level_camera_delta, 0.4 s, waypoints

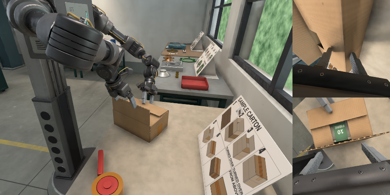R -97 384 716, 25 91 33, 79 0 -61, 110. L 15 484 884, -10 67 -74, 70 57 42, 52. Base. Camera 589, 1 45 89, 100 -2 0

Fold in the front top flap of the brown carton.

R520518526500500500500 L499504501501500500499
